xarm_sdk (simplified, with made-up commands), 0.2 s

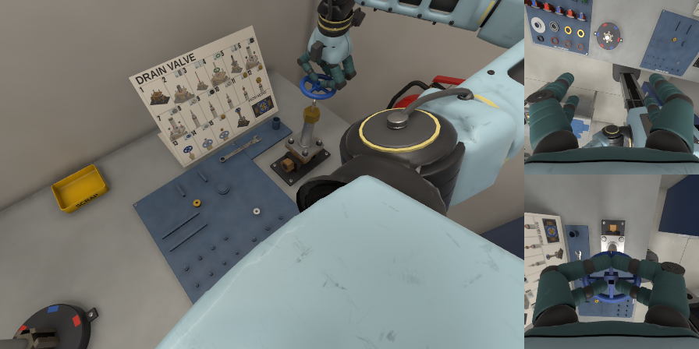R 278 -531 298, -1 -15 -99, -99 17 -2, 0, tips 19 -7 109, 19 6 108, -19 12 109, -19 -13 109. L 394 239 581, 0 0 -100, 0 -100 0, 100, tips 19 58 131, 19 -58 131, -19 -58 131, -19 58 131. Base. Head -52 58. Camera 94 -56 668, 33 -42 -85, -79 -61 0
right.set_servo_cartesian([278.1, -531.1, 298.4, -179.0, -8.6, -99.8])
right.set_gripper_position(0)
right.move_thumb(18.6, -6.8, 108.6)
right.move_index(18.6, 6.4, 108.3)
right.move_middle(-18.6, 12.1, 109.0)
right.move_ring(-18.6, -13.4, 109.4)
left.set_servo_cartesian([393.5, 238.9, 580.6, -180.0, 0.1, 0.1])
left.set_gripper_position(761)
left.move_thumb(18.6, 58.0, 130.9)
left.move_index(18.6, -58.2, 130.9)
left.move_middle(-18.6, -58.2, 130.9)
left.move_ring(-18.6, 58.0, 130.8)
base.move(0.0, 0.0, 0.0)
head.move(-52.2, 57.9)

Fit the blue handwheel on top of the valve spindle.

right.set_servo_cartesian([278.1, -534.0, 286.3, -178.9, -8.9, -99.9])
right.move_thumb(18.6, -6.3, 107.9)
right.move_index(18.6, 4.6, 107.3)
right.move_middle(-18.6, 9.5, 107.2)
right.move_ring(-18.6, -11.1, 107.3)
left.set_servo_cartesian([393.6, 239.2, 580.4, -180.0, 0.1, 0.0])
left.set_gripper_position(758)
left.move_thumb(18.6, 58.2, 130.8)
left.move_index(18.6, -57.8, 130.8)
left.move_middle(-18.6, -57.8, 130.8)
left.move_ring(-18.6, 57.6, 130.7)
base.move(-0.1, 0.0, 0.0)
